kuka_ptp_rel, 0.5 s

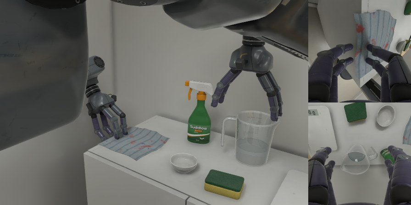R joints 65 30 -68 87 68 -97 -39, 704 -116 996, 0 0 -100, 0 100 0, 151, tips 22 -87 176, 22 87 176, -22 87 176, -22 -87 176. L joints 21 21 4 70 56 -99 83, 624 332 798, -1 -62 -78, -2 -78 62, 35, tips 22 27 176, 22 -27 176, -22 -28 176, -22 28 176. Torso joints 741. Camera -94 -369 1290, 76 56 -34, 59 -81 1

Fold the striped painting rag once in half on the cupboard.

L: PTP_REL {A1 -0.31, A2 0.34, A3 0.77, A4 0.48, A5 0.14, A6 -0.17, A7 0.60}
L: GRIP(35.2)
